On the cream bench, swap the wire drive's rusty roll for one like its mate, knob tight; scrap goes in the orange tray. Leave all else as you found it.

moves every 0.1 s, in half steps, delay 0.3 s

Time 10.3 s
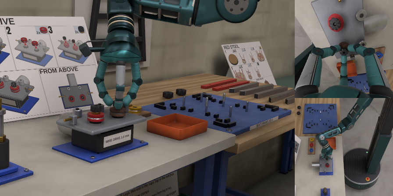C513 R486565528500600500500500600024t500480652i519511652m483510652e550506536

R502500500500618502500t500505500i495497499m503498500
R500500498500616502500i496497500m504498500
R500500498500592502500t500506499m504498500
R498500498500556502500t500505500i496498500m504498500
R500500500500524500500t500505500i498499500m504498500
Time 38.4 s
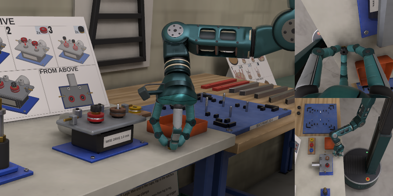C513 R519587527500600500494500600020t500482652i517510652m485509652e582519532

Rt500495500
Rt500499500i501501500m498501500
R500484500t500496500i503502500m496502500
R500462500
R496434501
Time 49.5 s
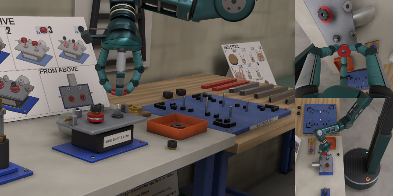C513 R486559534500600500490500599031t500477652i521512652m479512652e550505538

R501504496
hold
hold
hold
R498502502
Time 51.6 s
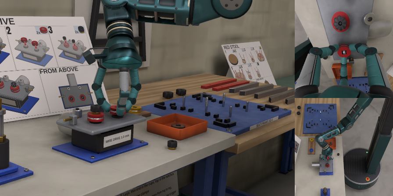C513 R487569528500600500474500597031t500477652i521512652m479512652e547503536

R500502500500502500500t500505499i494497498m506496498
Rt500499500i501500500m499500500
Rt500499500
Rt500498500i501501500m499501500
Rt500498500i502501500m498501500
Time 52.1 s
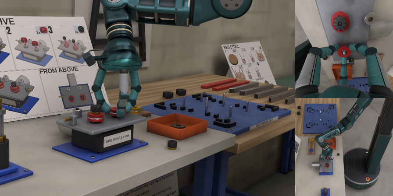C513 R487569528500600500475500597032t500476653i522512652m479512652e547503536

Rt500497500i503501500m497501500
hold
R500496500t500498500i501501500
R500476500
R502456498500504500500t500502500i498499500m502499500
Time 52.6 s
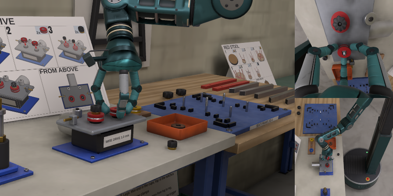C513 R487570528500600500475500597039t500473653i525514652m476514652e547504536

R522446498500514500500t500505498i495497498m505497498
R549450500500524500500t500502500i498499500m502499500
R584470499500530500500t500505499i494497498m506497498
R606496499500530498500t500498501i501500501m499501501
R612528497
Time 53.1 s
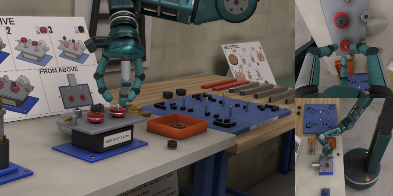C513 R489561527500600500481500598035t500475652i523513652m478513652e550505535

R602552497500502500500
R577576498500494500500t500499500
R553588499
R529582500500500498500
R514562499500504500500
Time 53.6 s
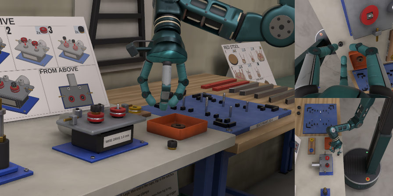C513 R514565527499600500496500600036t500474652i522513652m477513652e575517533

R504532501
hold
R500500500
hold
R500502500
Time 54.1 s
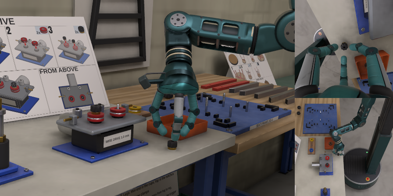C513 R520581527500600500496500600036t500474652i523513652m477513652e584519531

R500514498
R498526498
R498530498500498500500
R498524500t500502500i498499500m502499500
Rt500505500i496498500m504498500
R500504500
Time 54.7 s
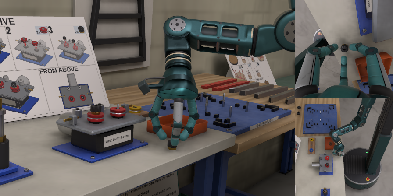C513 R519584526500600500496500600036t500474652i523513652m477513652e584519531

R500500500t500505500i496497500m504497500
Rt500505500i496497500m504497500
Ri496497500m504497500
Rt500505500i495497500m504497500
R500496500t500502500i499500500m501500500
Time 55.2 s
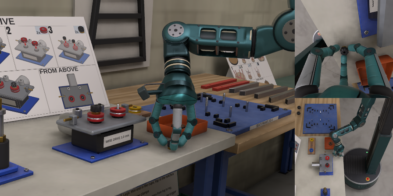C513 R519587526500600500495500600026t500479652i518511653m481511652e583519532

R500474500t500506498i492495496m508495496
R498448500t500512493i484491490m516491490
R490420502500498500500t500517491i478487486m522487486
R480402502t500516491i479488487
R461400500500506498500m520488488
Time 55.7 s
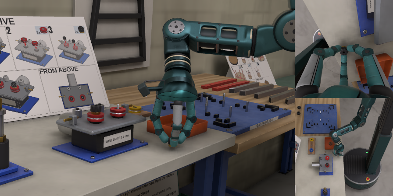C513 R519583526499600500495500600019t500483653i516509653m484509653e583519531

R443412500500514498500
R416440501500504500500
R399468505500490500500
R397490505500484500500
R407502505500484500500
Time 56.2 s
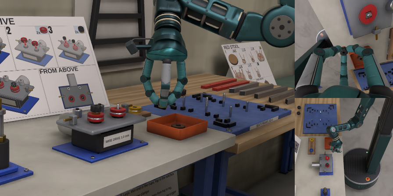C513 R510560527500600500500500600017t500484652i515508652m485509652e576517533

R435510503500488500500
R464512501
R486508501
hold
hold
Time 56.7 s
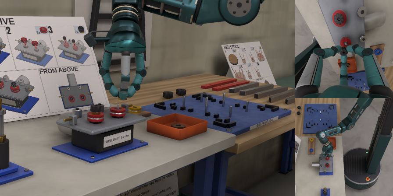C513 R488560528501600500488500599017t500484652i515508652m485509652e552507536

hold
R500502500
R498504498
R496506499
R496506499500496500500
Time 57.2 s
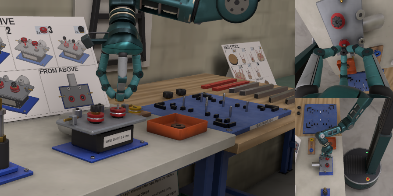C513 R487560528500600500488500599017t500484652i515508652m485509652e550506536

R498506500500492500500
R500508500500486500500
R500508500500480500500
R500508500500474500500
R500510500500474500500
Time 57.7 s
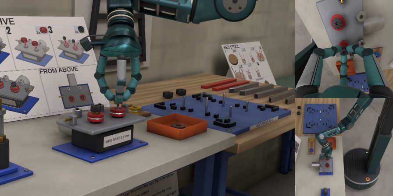C513 R486562528500600500485500599017t500484652i515508652m485509652e549505536

R500510500500478500500
R500506500500484500500
R500502498
hold
hold
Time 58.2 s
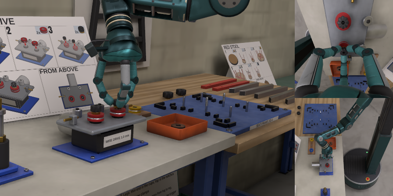C513 R486564528500600500465500594017t500484652i515508652m485509652e546502536

R500502500500546500500t500517491i478487486m522486486
R500502500500592500500t500519489i476486484m524485484
R500502500500616500500m524485483
R500502500500620500500m524485484
R500502500500620500500m524485483
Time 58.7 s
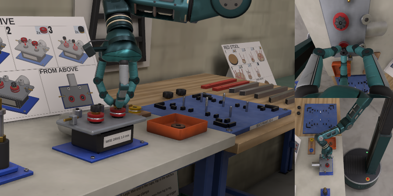C513 R486564528500600500482500598017t500484652i514508652m485509652e547503536

R502502498500620502500m524485484
R502502498500620502500
R500502498500614502500t500515493i481489489m519488489
R500502498500586502500t500505498i493496497m507496497
R500502498500550502500t500499500i501500500m499500500
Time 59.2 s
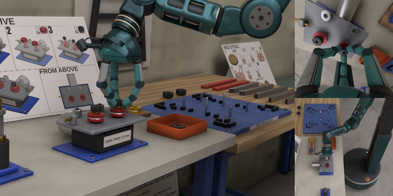C513 R486564528500600500576500565017t500484651i515508652m485509652e563513533

R500500498500516500500t500499500
R502500500500488500500t500498500i501501500m498501500
R502500500500446500500t500498500i501501500m498501500
R502500500500408500500t500495500i504502500m496502500
R500500500500386500500t500495500i505503500m496502500
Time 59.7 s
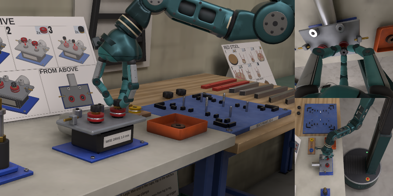C513 R486564528500600500598500521021t500482652i517510652m484509652e569516529

R498500502500382500500t500495500i504502500
R496500503500382500500t500498500
R498498502498382500500t500502500i497498500m502499500
R498498500498382498500t500504500i496498500m504498500
R500498500500388498500t500504500i496498500
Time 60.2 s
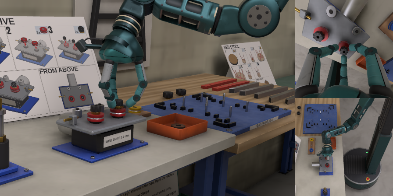C513 R487564528500600501549499587032t500475652i521512652m480512652e562513533

R500498498500422500500t500504500i496497500m504498500
R500498498500460500500t500504500i496497500m504498500
R500500500t500504500i495497500m504498500
Rt500504500i500500499m499500500
R500500500500508500500t500500501i498499499m501499499
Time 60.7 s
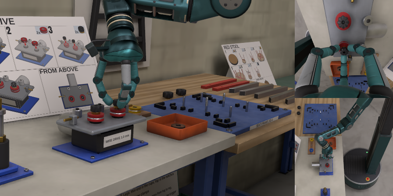C513 R487564528499600500465500594023t500480652i517510653m483510652e547503536

R500502500500520500500t500507496i488493493m511494494
R500502500500556500500t500515492i478487487m521488488
R500500500500592500500t500520488i472484481m527484482
R502500502500614500500i473485482
R504500501500618500500t500518490i474485483
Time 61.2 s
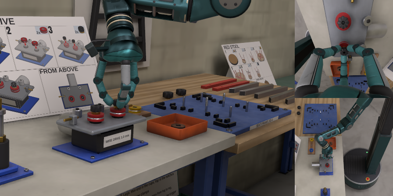C513 R487564528500600500471500596018t500483652i516509652m484509652e546503536

R504500501500618500500
R504500501500618500500
R504500501500618502500
R504498499500612502500t500514493i480489488m521488488
R504498499500578502500t500505498i493496497m507496497
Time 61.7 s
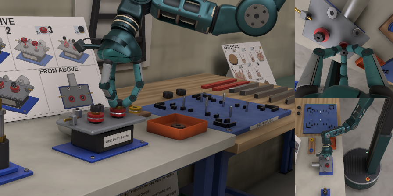C513 R486564528501600500564500576016t500484651i514508652m485509652e561512534

R504498497500540502500t500499500i501500500m499500500
R504500497502508500500t500499500
R504500497502484500500t500498499i501501499m499501499
R504500499502444500500t500498499i501501499m498501499
R502502500500406500500t500496500i504502500m496502500
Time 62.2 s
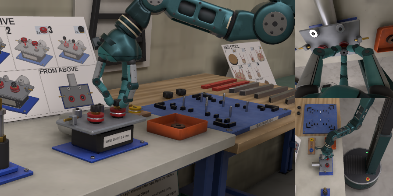C513 R486564528499600499598501519020t500483652i516509653m484509652e569516530

R500500500500386500500t500495500i505503500m496502501
R498500502500384500500t500495501i504502500m497502501
R496500503500382500500t500497501i502501500
R496500501500382498500t500502501i498499500m502499500
R498498500500382498500t500504500i496498500m504498500
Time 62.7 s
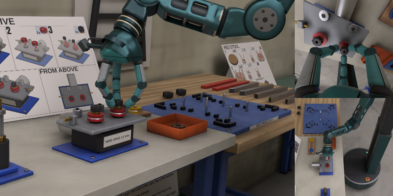C513 R487564528500600500566500575030t500477652i520512652m480511652e565514532

R500498500498388498500t500505500
R500498500498422498500t500505500i496498500m504498500
R500498500500458500500t500505500i496498500m504498500
Rt500505500i496498500m504497500
R500498500500498500500t500501500i496498500m500500499
